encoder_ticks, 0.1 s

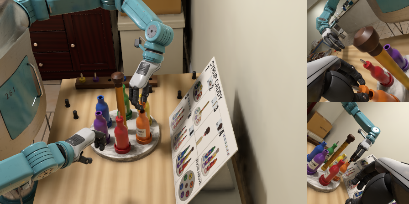R joints 77 71 -83 124 106 -26 -31, 422 -148 192, 16 38 -91, 38 83 41, 30, tips 15 24 124, 24 69 125, 6 69 125. L joints 99 34 -99 82 130 -64 -73, 494 98 183, 4 -6 -100, 31 95 -4, 16, tips 15 -31 124, 24 -61 125, 6 -63 126. Torso joints 324. Base. Camera 789 -874 1026, -20 74 -64, 97 23 -4
2921,2861,1101,3459,3253,1752,1693,30,15,24,124,24,69,125,6,69,125,3171,2438,918,2980,3525,1324,1214,16,15,-31,124,24,-61,125,6,-63,126,324,0,0,2048

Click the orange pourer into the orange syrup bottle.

2923,2859,1090,3455,3256,1758,1685,30,15,24,124,24,69,125,6,69,125,3166,2445,910,2986,3531,1341,1199,1,16,-48,119,22,-53,122,6,-54,122,328,0,0,2048
